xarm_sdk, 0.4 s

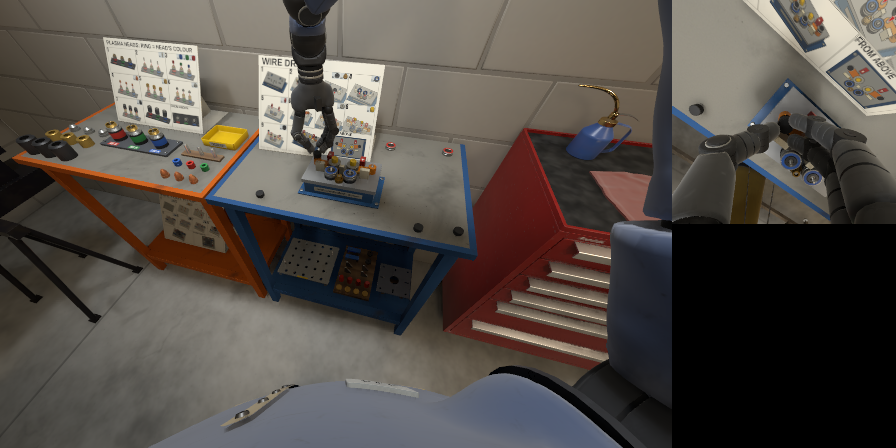R 772 6 126, 0 0 -100, 32 -95 0, 10, tips 0 -17 177, 15 16 178, -15 16 178. Base. Camera 133 -8 536, 63 -4 -77, -7 -100 0
arm.set_servo_cartesian([772.5, 5.6, 126.2, -179.9, 0.1, 18.7])
arm.set_gripper_position(56)
arm.move_thumb(0.0, -17.0, 176.6)
arm.move_index(15.2, 15.6, 178.1)
arm.move_middle(-15.2, 15.5, 178.1)
base.move(0.0, 0.0, 0.0)

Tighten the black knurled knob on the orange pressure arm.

arm.set_servo_cartesian([769.1, 5.0, 124.6, -179.7, 0.1, 61.5])
arm.set_gripper_position(57)
arm.move_thumb(0.0, -17.4, 176.8)
arm.move_index(15.2, 15.9, 177.8)
arm.move_middle(-15.2, 15.4, 178.2)
